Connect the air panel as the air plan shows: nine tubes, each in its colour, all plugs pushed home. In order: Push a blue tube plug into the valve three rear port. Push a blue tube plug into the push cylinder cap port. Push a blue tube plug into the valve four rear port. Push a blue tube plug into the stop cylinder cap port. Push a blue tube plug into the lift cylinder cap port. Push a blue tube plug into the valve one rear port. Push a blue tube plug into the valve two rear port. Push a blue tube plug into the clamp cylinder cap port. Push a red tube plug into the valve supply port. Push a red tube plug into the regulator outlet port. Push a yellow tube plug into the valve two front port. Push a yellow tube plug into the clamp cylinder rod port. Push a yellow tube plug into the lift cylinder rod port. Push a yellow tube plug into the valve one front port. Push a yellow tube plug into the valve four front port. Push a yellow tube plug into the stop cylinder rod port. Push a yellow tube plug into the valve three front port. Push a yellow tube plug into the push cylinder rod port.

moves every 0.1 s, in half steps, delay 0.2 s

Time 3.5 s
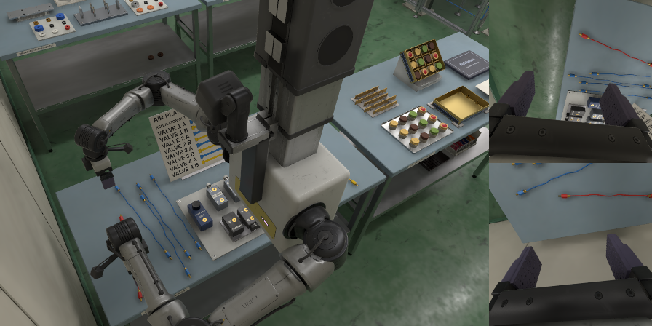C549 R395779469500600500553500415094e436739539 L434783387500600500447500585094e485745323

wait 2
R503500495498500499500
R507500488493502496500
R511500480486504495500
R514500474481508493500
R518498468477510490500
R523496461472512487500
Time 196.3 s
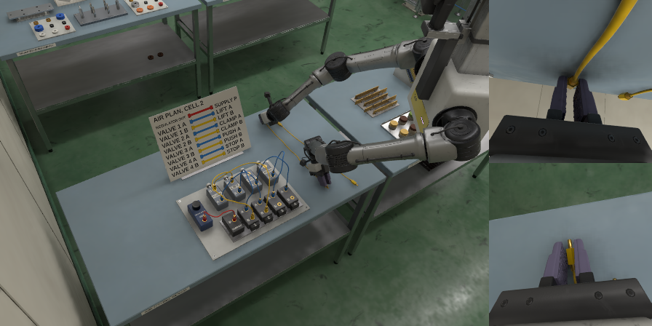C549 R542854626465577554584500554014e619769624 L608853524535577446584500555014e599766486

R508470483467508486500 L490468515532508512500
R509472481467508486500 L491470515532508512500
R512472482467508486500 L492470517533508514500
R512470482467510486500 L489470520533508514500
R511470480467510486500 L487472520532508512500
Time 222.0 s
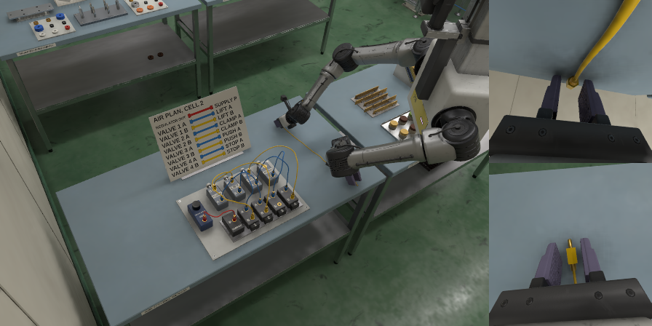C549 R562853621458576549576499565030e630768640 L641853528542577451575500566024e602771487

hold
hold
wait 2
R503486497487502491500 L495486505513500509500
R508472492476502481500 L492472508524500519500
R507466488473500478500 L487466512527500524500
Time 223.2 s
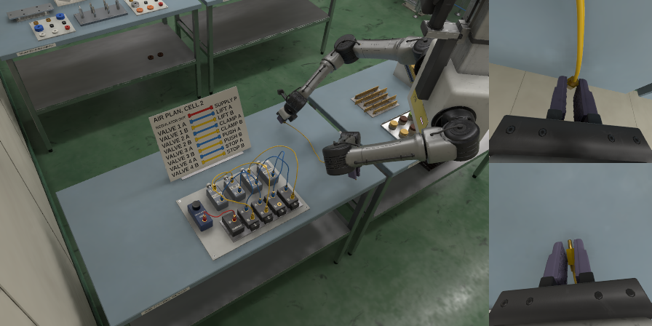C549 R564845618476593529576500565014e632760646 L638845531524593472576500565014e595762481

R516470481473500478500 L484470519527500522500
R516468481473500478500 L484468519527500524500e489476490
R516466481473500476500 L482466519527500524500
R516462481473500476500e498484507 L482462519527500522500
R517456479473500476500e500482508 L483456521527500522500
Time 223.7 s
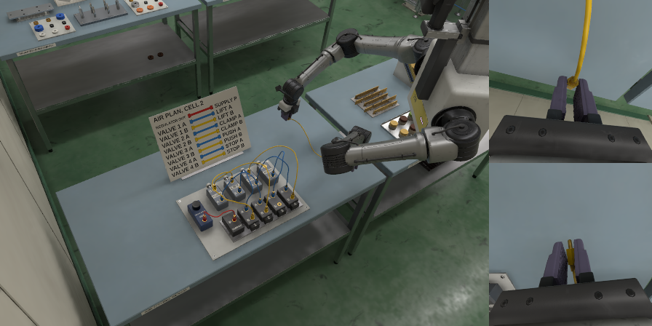C549 R569837613497600504576500565014e633755650 L634837536503600497576500565014e591755477

R519450478473500476500e502486508 L481450524527500524500
R520442476471500477500e505486509 L480440524527500524500
R520432474472500479500 L475432523527500522500
R515426469476502480500 L462426514524502520500
R507426465478506481500 L447428502521506517500e484446457
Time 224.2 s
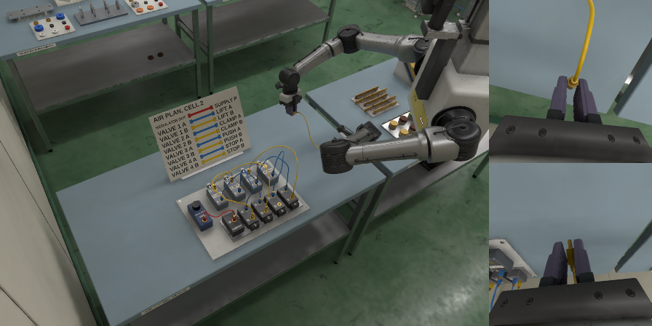C549 R574824607519596478576500565014e633751652 L629824542481596523576500565014e589750473

R494442462484510486500 L429444482516510512500e487436437
R484460463490512492500 L417462466511512510500e492436415
R478474464493514496500 L414474457508514506500e501440409
R474482465495514495500 L413482453505514503500e507442409
R471488468495514497500 L414488450502514501500e512444420
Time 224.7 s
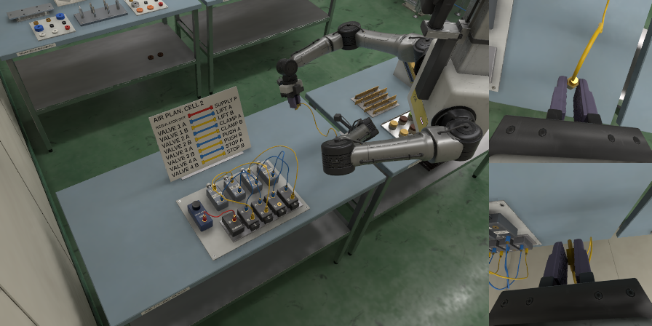C549 R574807597530587460580500560014e631748652 L613807540470586540580500560014e586736458

R471492468498514499500 L414490450502514501500e513440432
R473494470498516499500 L414492450502514501500e515440446
R471494470498516501500 L416494448502514501500e518454450
R472496472500514500500 L423498450501512502500e517472456
R475498476500512500500 L430500454500512500500e515480463
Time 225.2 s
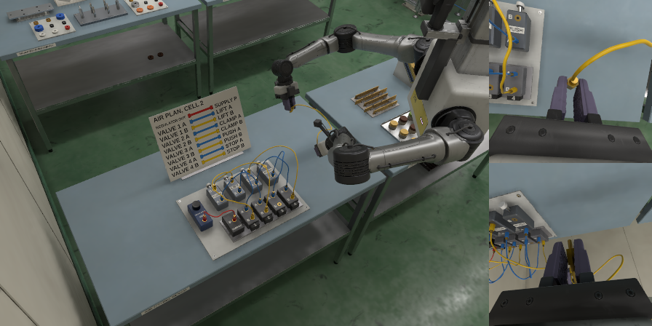C549 R567803588526584453588500548014e626749647 L589803527474584547588500548014e589719438

R478498481500510500500 L439498465500510500500e510482477
R482500486500508500500 L453498471500508500500e507486488
R491500490 L475500484e503490495
hold
R501500502
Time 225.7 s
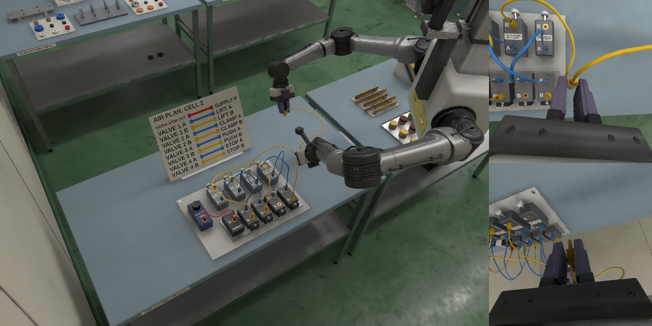C549 R560803582521584450592500538014e622750643 L571803515479584550592500539014e593713429

hold
L500500500
hold
B503503505
B512509519
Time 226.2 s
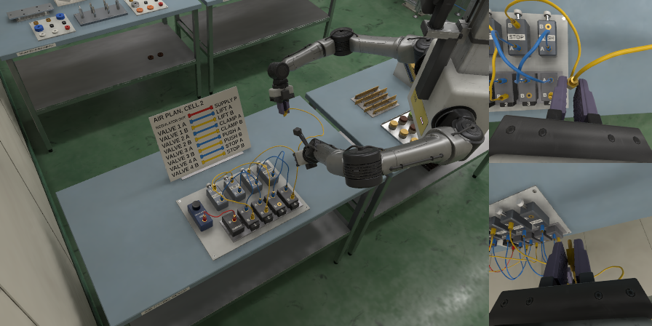C549 R560803582521584450593500538014e622749642 L570803515479584550592500538014e593713429

B523516537
B530522548
B531521549
B526516539
B514508522
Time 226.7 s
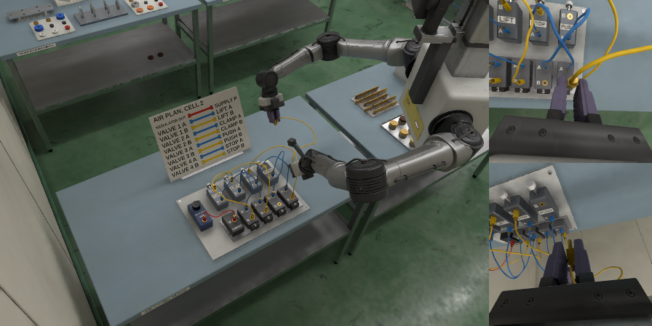C549 R546802563525584452588500547014e602749629 L562803497474584548588500547014e593713414

hold
hold
hold
hold
hold
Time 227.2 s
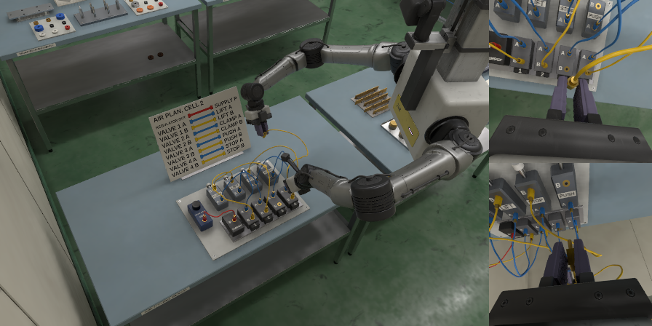C549 R536803548529584454585500553014e586749618 L558803484471584546584499554014e594712403

hold
hold
hold
R503524495498500499508 L497522505502500501508e501536496
R504548493495500497500 L496548507505500503500e503570487
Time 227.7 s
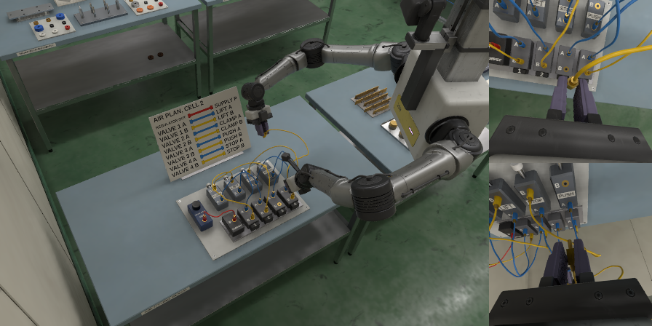C549 R536803548529584454585500553014e587749618 L558803484471584546584500554014e595712403

R510566489495500495500 L496566509505500505500e506586492
R509574485493500496500 L490572511505500505500e504588501
R509578485493500496500 L491576513507500504500e506586507
R509574485493500498500 L493574514508500506500e507578511
R507568488495500497500 L493568512505500505500e509570510
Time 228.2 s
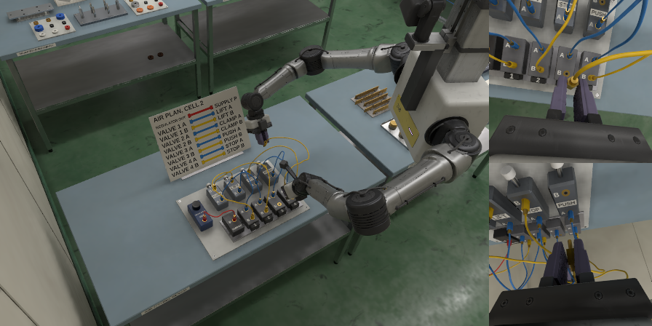C549 R538816546532581451584500554014e587757614 L556816486469581549585500553014e595729403

R508556490495500497500 L493556512505500505500e509562512
R506544490496502499500 L492544508e509548510
R504534493498502499500 L494534508502500501500e506536509
R503518495 L497518505502500501500e503520505
hold
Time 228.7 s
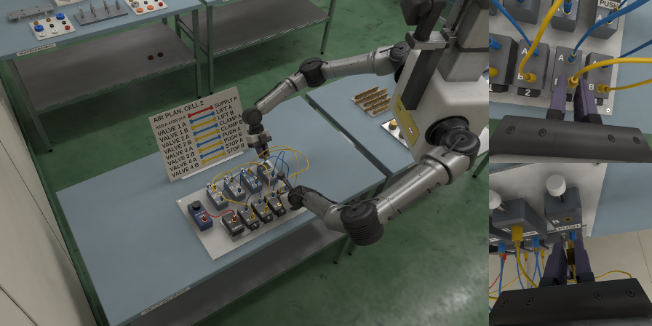C549 R540833542534577446585500553014e589766607 L554833489466577553585500553014e597747406

hold
R500500500
hold
hold
L500500500
R501500502
hold
L501500502
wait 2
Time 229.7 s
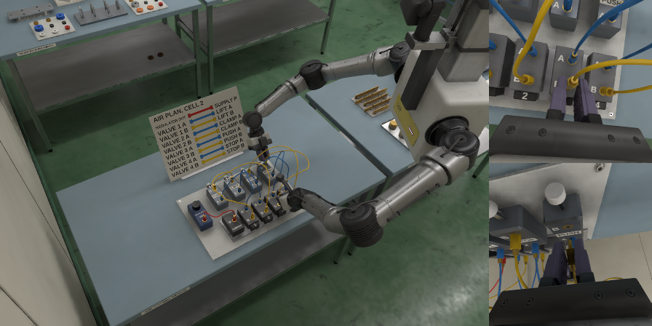C549 R540836542534577446585500553014e589768605 L554835490466577554585500553014e597749407

R500510500 L500510500
R500520500498498501500 L500518500
R500522500 L500518500
R499516498 L500514500
R500512500 L499512498
R500512500 L500512500
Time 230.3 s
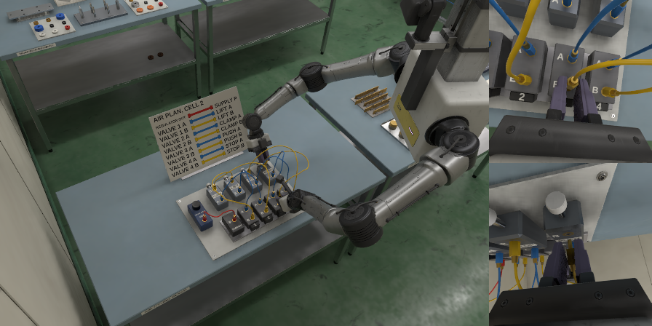C549 R540839542534576445584500554014e589769603 L554838490466577554585500553014e598752408

R499508502502500499500 L501508498499498498500
R497502505505500503500 L503502495497498497500
R497500505512500507500 L505502495488500493500
R498500507518500512500 L505502495480500489500
R496500507523502515500 L505500495477500485500
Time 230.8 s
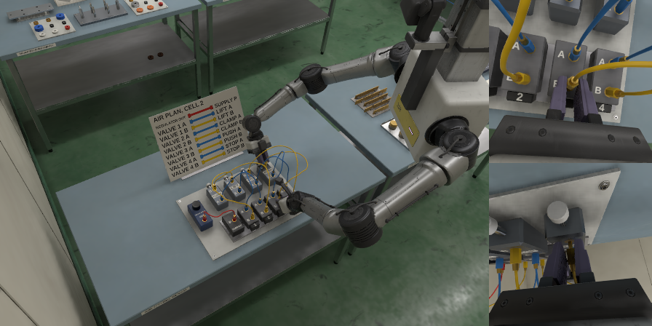C549 R540841542534577447584500554015e589770602 L554841490466577554584500554015e598753408

R496498507525502516500 L504498493475500484500e462448543
R497498503525500516500 L503498495473500482500e470464543
R497498503525500516500 L503498495473500482500e477476539
R499496502525500516500 L503498497475500484500e483482531
R499496502523500515500 L503496497477502485500e488492526
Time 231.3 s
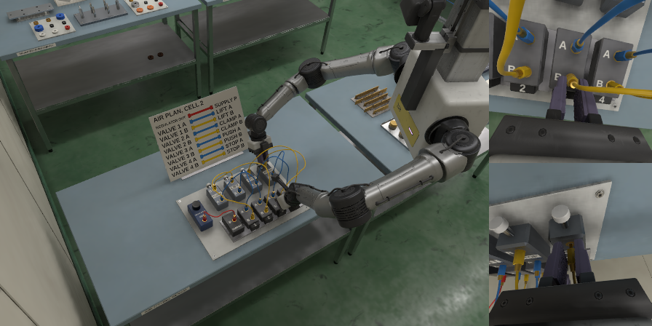C549 R539841544522591464584500554015e588765606 L555840488477591536584500554015e589741418

R501498502515500509500 L502498499485502491500
R500500500
hold
hold
hold
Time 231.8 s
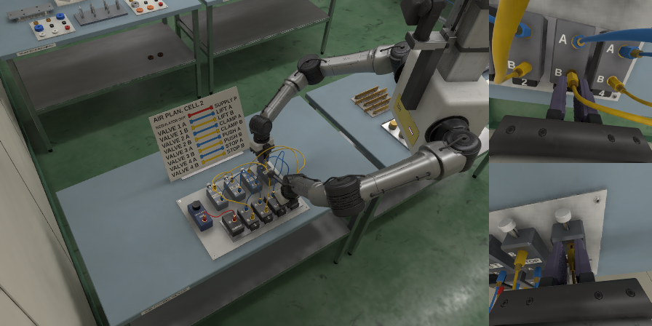C549 R539840544513597479584500554014e586761606 L555840488487597520585500553014e586739424

L500500500499500498500
R500500500501500502490 L500500500499500498490
R500500500503500503500 L500500500499500498500e503510495
R500502500505500503500 L501502502499498496500e506516492
Le506514492
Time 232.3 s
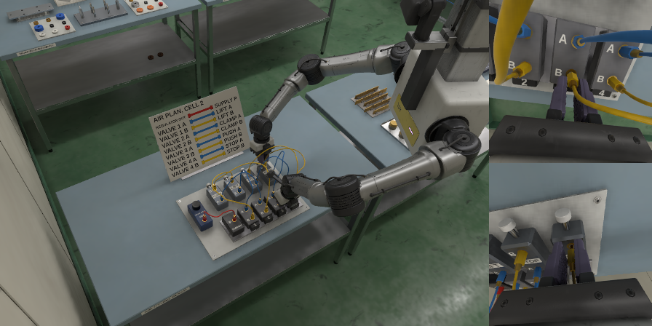C549 R539840544512597479584501554014e586761606 L555840488488597520585500553014e586739424

L500504500e506512492
R502504499501500502500 L500506500e508518492
R502508499503500503500 L500508500498500499500e507518496
R501510498505500505500 L501510502493500498500e503518505
R500512500502500501500 L501512502496500499500e503516503
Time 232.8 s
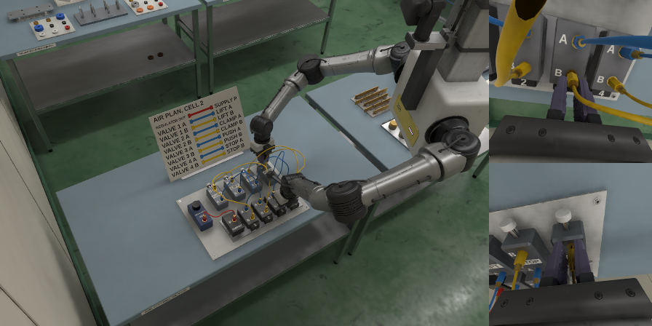C549 R539840544511598481584501554014e585761606 L555840488489597520584498554014e587743422

R500512500493500496500 L502512499507500504500
R500514500493500496500 L502516499
R501516498505500503500e495498491 L502516499495500497500
R501516498508500506500 L502516499490500494500
R500516500498502501500 L504520499500500500500
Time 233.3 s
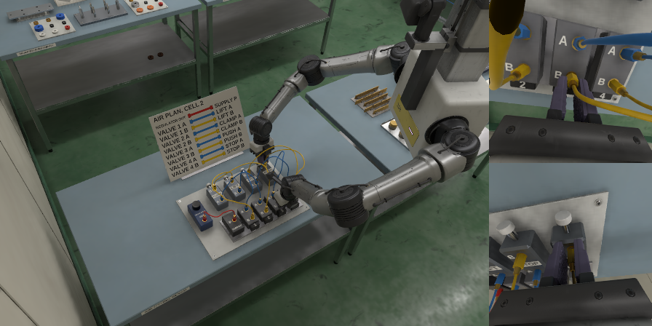C549 R539842544513597480584500554014e586762605 L555841488488597521584499554014e589746420

R500512500493502498500 L503522497505500505500
R500512500498502501500 L503518497500500500500
R500512500503500503500 L503516497495500495500
hold
R500512500503502503500
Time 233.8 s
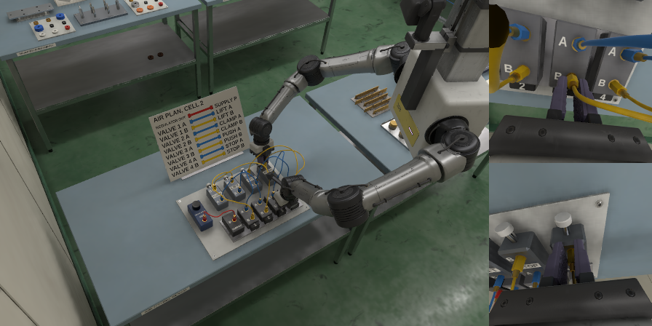C549 R539843544513597479584501554014e585762605 L555842488488597522585499553014e589746420

hold
hold
R500504500 L503508497
R500498500 L503502497
R500496500 L503500497
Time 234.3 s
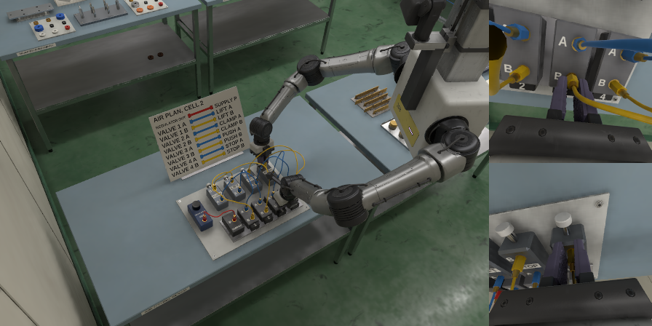C549 R539843544512597480584501554014e585762605 L555842488488597521585498553014e589746421

hold
hold
L501502498503500503500
L502502499508500506500
L502504499507500504500
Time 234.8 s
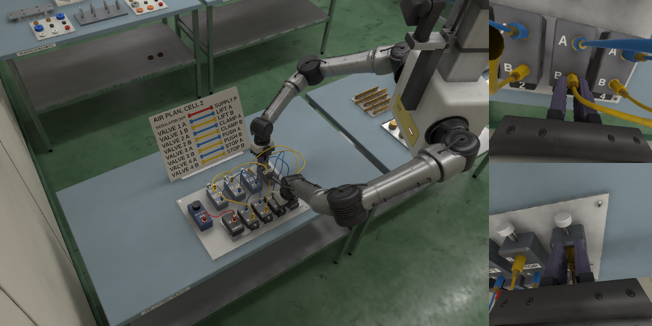C549 R539843544511598481585501553014e585762605 L555842488488597520584499554014e589746421

hold
L500506500
L500508500498500499500
L501508502493500496500
L501510502490500494500
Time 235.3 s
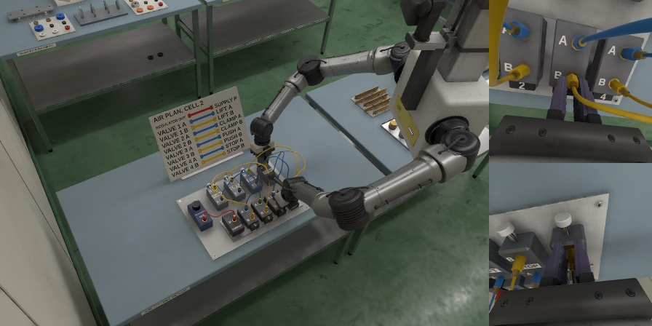C549 R539843544511598481584501553014e585762605 L555842488485596524584499553014e590747419

L502514499504500501500e502506499
L502518499515500510500e513514480
L502518499502500501500e502510501
L500516500485500490500e487498530
L502512499493500496500e494500516
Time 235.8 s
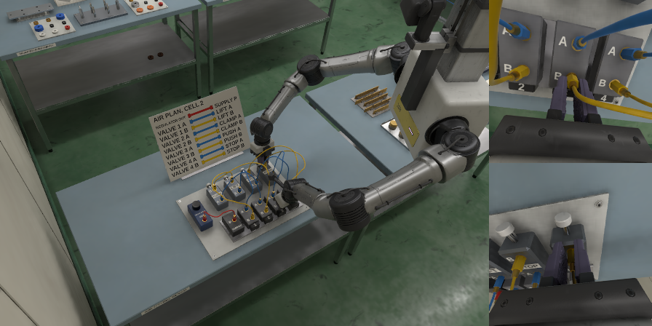C549 R539843544511598481584501554014e585762605 L555843488483595527585500553014e590747418

L504514499510500506500
L504514499507500504500
L502512499495500497500
hold
L502512499495500497500
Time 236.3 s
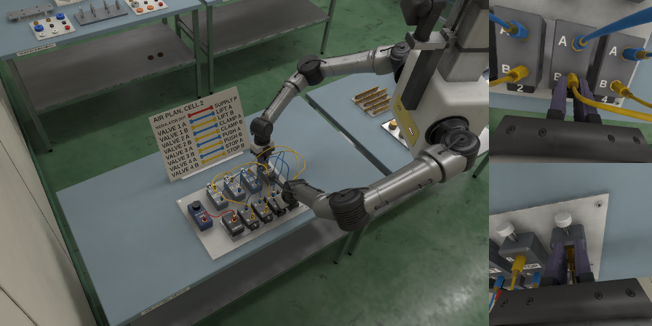C549 R539843544511598481584501554014e585761605 L555843488484595527585499553014e590748418

hold
hold
L502504499
L502498499
L502496499
hold
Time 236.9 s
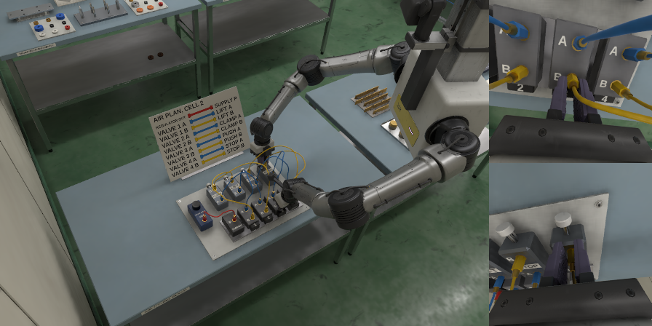C549 R539843544511598481584501554014e585762605 L555843488485596525585500553014e590747419

hold
R500502500 L502502499
R500506500 L502506499
hold
hold
R500504500 L502504499
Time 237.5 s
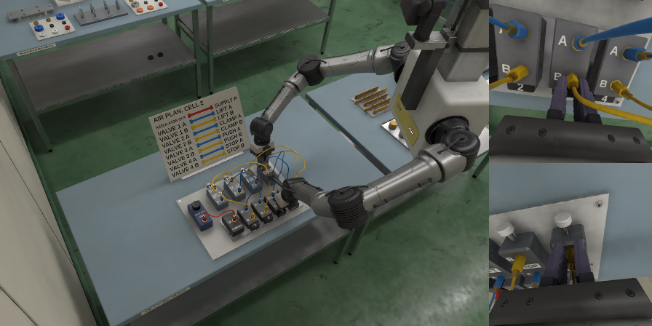C549 R539843544511598481584501554014e585762605 L555843488485596524585500553014e590747420

R500502500500500500510 L502500499499498498510
R500500500
L502500499500500500500
hold
R502502499
hold
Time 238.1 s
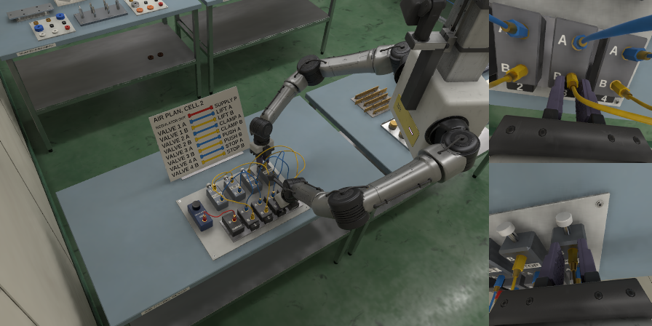C549 R538842544511597481584501554024e585762605 L555843488485596524584500554023e590747419

R501498502 L500496500
R494478510 L506476490
R489452520502500501500 L510452483498500499500e501462473
R485430521505500503500 L511432478495500497500e499444471
R486418518505500503514 L510420483495500495514e498438476
R490412515505500503500 L507412488490500494500e497434482
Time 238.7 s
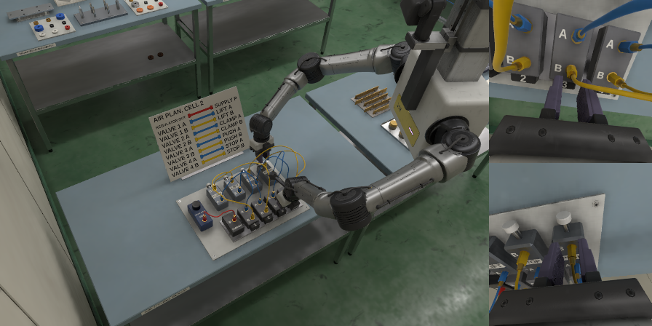C549 R538837546511598482584501554024e585759608 L557838486485596524584500554024e590743416

R494410510507500502500 L503408495488500493500e494430493
R497410505507500502500 L499408498490500492500e495432497
R499416502507500504500 L500412500490500492500e494438502
R500426500507500502500e496476507 L501424502490500492500e496446507
R501438502507500502500e493462506 L499436504490502494500
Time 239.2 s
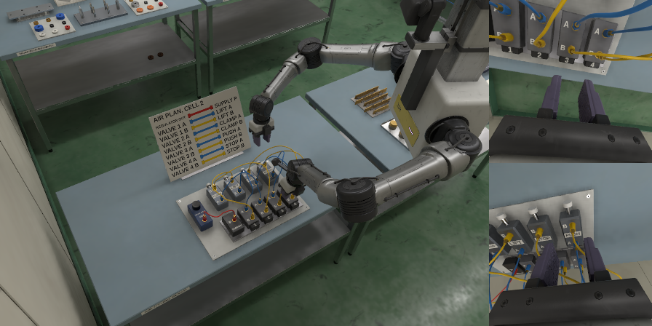C549 R535813550508599487584501554038e583746615 L558814483490598516584500554032e589725412

R502450499 L499448502493502496500
R499460498502500501500 L497460503495500497500
R500482500 L500480500
R500494500 L500494500
hold
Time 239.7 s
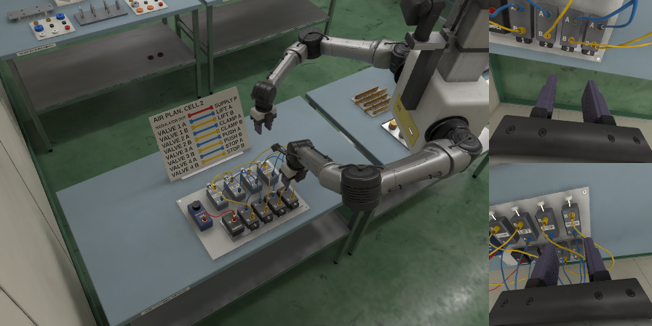C549 R535797550505600492584500554038e582737617 L558797484495600508584500553038e589713413

hold
hold
hold
hold
hold
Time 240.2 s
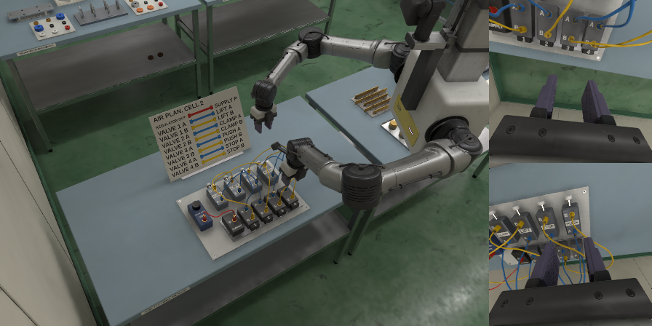C549 R535796550505600492584500554038e582736617 L558796483495600508584500554038e589713413

hold
hold
hold
hold
hold
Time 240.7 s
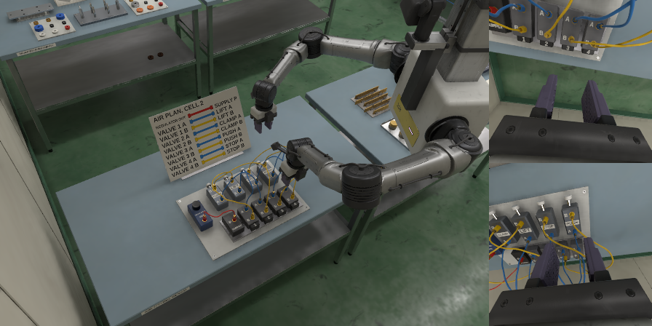C549 R535796550505600492584500554038e582736617 L558796484495600508584500554038e589713413

done
